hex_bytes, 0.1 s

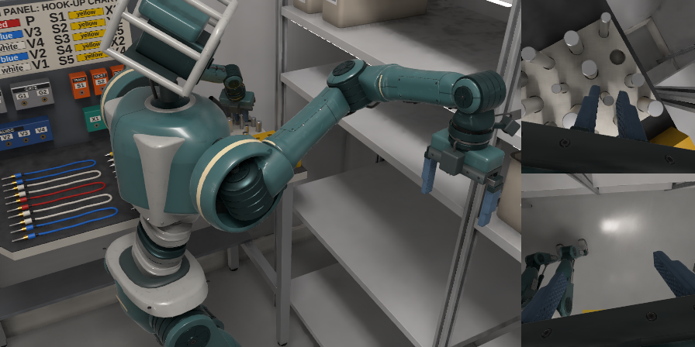R 336 570 796, 0 100 0, 59 0 -81, 110. L -73 879 1737, 12 91 41, 96 0 -28, 22. Base. Camera 936, 0 54 84, 100 1 0

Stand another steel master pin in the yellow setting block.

8008008008008008000007FE800805800800800FB6800800800
